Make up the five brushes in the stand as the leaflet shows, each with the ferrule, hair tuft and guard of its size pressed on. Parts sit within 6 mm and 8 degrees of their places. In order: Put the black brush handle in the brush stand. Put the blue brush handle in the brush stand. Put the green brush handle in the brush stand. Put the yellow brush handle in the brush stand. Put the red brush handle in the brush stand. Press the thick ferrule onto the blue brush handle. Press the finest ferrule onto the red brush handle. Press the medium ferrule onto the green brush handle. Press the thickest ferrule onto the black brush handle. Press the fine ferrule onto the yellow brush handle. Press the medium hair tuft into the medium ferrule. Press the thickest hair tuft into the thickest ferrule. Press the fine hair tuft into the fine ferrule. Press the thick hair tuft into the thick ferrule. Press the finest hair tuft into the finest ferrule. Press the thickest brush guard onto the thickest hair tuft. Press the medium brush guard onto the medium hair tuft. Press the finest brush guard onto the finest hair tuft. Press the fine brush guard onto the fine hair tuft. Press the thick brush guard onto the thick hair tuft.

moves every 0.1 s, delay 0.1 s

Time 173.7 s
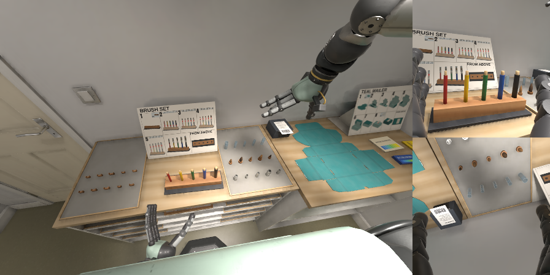C548 R578581351495598518400494506126t500424645i523601631m500574647r477601631e620501275 L469636282519469593598500480126t500576645i523426647m500426647r477426647e463602158 E492548

R521493493505505504500
R519495492505504505500e519515475
R518499492504504506500e518516476
R518505492504503506500e518522478
R517515491503500505500
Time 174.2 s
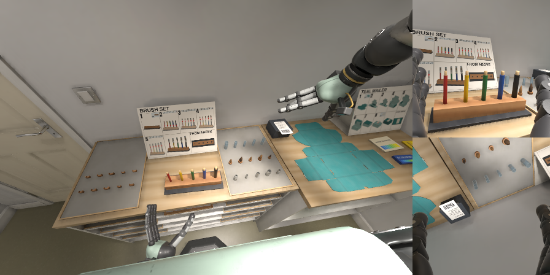C548 R590578348488595527403483515126t500424645i523601631m500574647r477601631e630509261 L469636282519469593598500480126t500576645i523426647m500426647r477426647e463602158 E492548

R515525490501497505500e518533486
R511533490500494504500
R504538491500491504500
R495540492500489504500e513540500
R487541492499487503500e510542506
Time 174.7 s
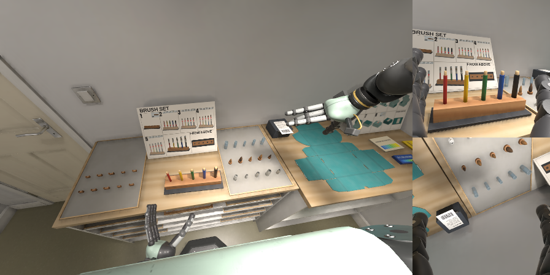C548 R597592344476593528404473506126t500424645i523601631m500574647r477601631e640527254 L469635282519469593598500480126t500576645i523426647m500426647r477426647e463601158 E492548

R479540494500484503500e506540511
R473539495500483503500e504538515
R467535496501482502500e501534519
R462533495501480501500
R460530494501478500500
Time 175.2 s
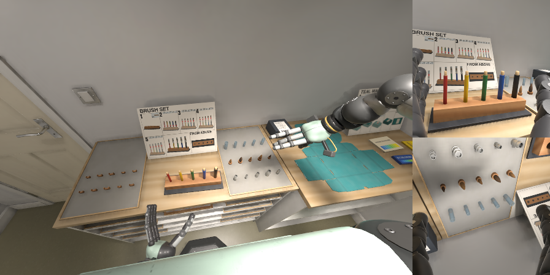C548 R585615341463591519408467477126t500424645i523601631m500574647r477601631e643549261 L469636282519469593598500480126t500576645i523426647m500426647r477426647e463602158 E492548

R460526495502477500500e493525527
R460523495503477499500e491514528
R461519495504477498500e489509530
R464518493504476496500e487508531
R467515492504476496500e486505530
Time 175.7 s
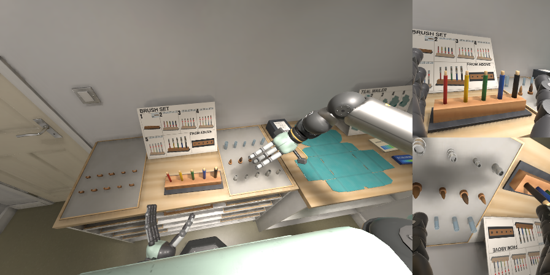C548 R563629338459591506426471439126t500424645i523601630m500574647r477601630e638561276 L469636282519469593598500480126t500576645i523426647m500426647r477426647e463602158 E492548

R471513492504477495500e485501530
R476511492504478494500e484498529
R480509493505478493500e484495527
R484508494505478493500e484491525
R489507496505480493500e484490523
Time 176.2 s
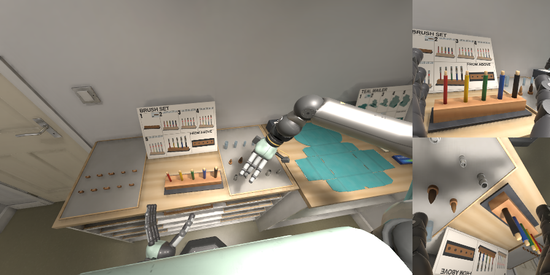C548 R549636334468595497458483411126t500424645i523601630m500574647r477601630e630560293 L469635282519469593598500480126t500576645i523426647m500426647r477426647e463601158 E492548

R493506496504481492500e484489521
R496505497504483492500e485487520
R499503498504485492500e487486516
R501502499504486492500e486486514
R503501500503487493500e488486512
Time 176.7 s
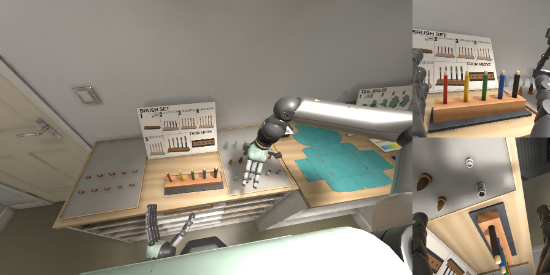C548 R547640333483599496489494401126t500424645i523601630m500574647r477601630e622554303 L469636282519469593598500480126t500576645i523426647m500426647r477426647e463602158 E492548

R503501500503489493500
R504501500502491494500e490489508
R504500500502492495500
R504497501502494495500e494491505
R503498500501495496500
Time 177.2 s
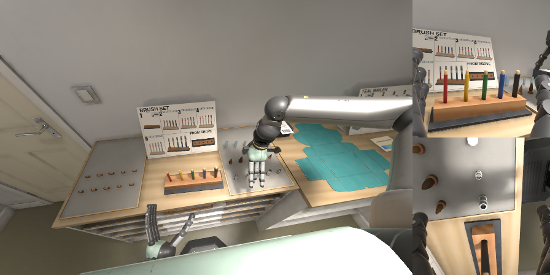C548 R550640333496600499509499400126t500424645i523601630m500574647r477601630e617547308 L469635282519469593598500480126t500576645i523426647m500426647r477426647e464601158 E492548

R501500500501496498500
R500500500e498496501
hold
hold
R499499498500500499500
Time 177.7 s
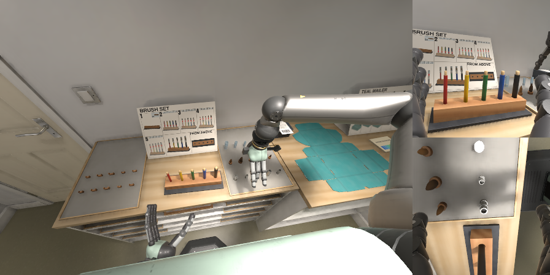C548 R551641334499600500515500401126t500424645i523602630m500574647r477602630e615545310 L469636282519469593598500480126t500576645i523426647m500426647r477426647e463601158 E492548

hold
Rt500502500i500501499m500498500r500501499
R497501498t500505500m500495500
R494504498t500508500m500492500e495497504
R491508497t500510500m500490500e491495507
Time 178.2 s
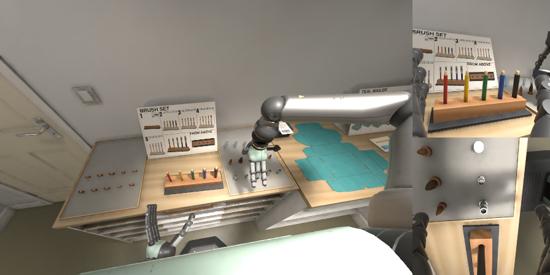C548 R550641334500600500515500401126t500427645i523601631m500571647r477601631e614545310 L469636282519469593598500480126t500576645i523426647m500426647r477426647e463601158 E492548

R488510496t500510500m500490500
R485513496t500509500m500489500
R484516495t500507499m500489499
R486517495t500506499m500489499
R489516496t500506500m500490500
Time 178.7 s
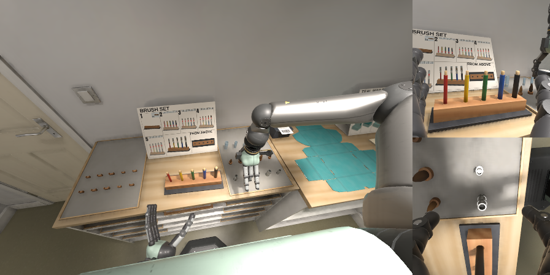C548 R544648333500600500515500401097t500440646i523601631m500555647r477601631e608546315 L469636282519469593598500480126t500576645i523426647m500426647r477426647e464601158 E492548

R491515497t500507500m500490500
R493516498t500508500m500489500
R495517498t500509500m500488500
R496516498t500509499m500488500
R498514499t500509500m500488500
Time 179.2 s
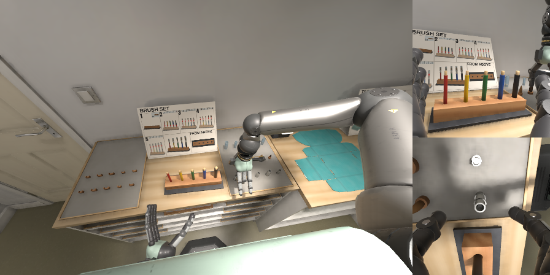C548 R540658331500600500515500401072t500449645i523601631m500539646r477601631e603552319 L469636282519469593598500480126t500576645i523426647m500426647r477426647e464601158 E492548

R499511499t500509500m500490500
R499507500t500509500m500495500
R500504500t500510500m500496500
R500502499t500511500m500498500
Rt500512500
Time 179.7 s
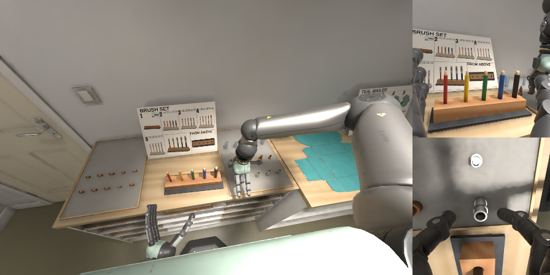C548 R539663332500600500515500401047t500462645i523601631m500526646r477601631e601556319 L469636282519469593598500480126t500576645i523426647m500426647r477426647e463601158 E492548

Rt500504499i500501499m500492498r500501499
Rt500512496i500499501m500479493r500499501
Rt500502500i500502498m500501501r500502498
Rt500502501m500508502
hold
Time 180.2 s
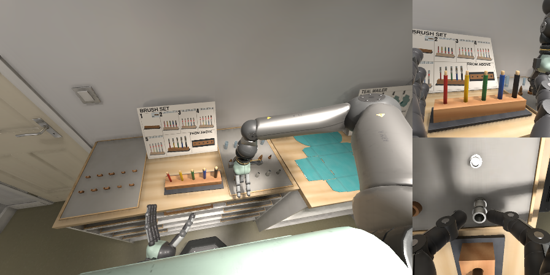C548 R539664332500600500515500401021t500475643i523600632m500513643r477600632e602556319 L469636282519469593598500480126t500576645i523426647m500426647r477426647e463601158 E492548

Ri500503497r500503497
R500498498
hold
hold
hold
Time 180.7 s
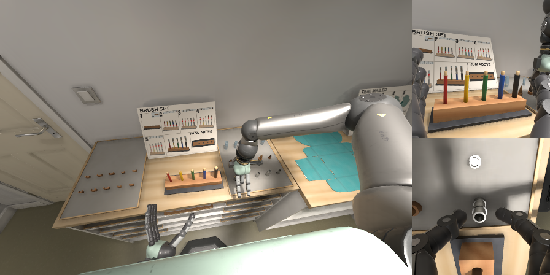C548 R539663331500600500515500401034t500473645i523600631m500525646r477600631e602556319 L469636282519469593598500480126t500576645i523426647m500426647r477426647e463601158 E492548

R499500499500501500500
R498501500
hold
R499500500
hold
hold
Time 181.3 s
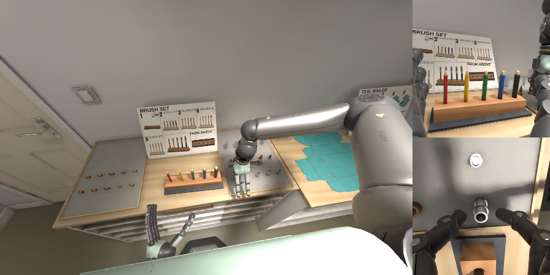C548 R539664332500600500514500401034t500474645i523600631m500525646r477600631e601556320 L469636282519469593598500480126t500576645i523426647m500426647r477426647e463601158 E492548

Rt500502500i500502498m500499500r500502498
Rt500505500m500496500
Rt500505500
Rt500505500i500503497m500496500r500503497
Rt500505500m500496500
Rt500505500m500496500
Rt500505500m500496500
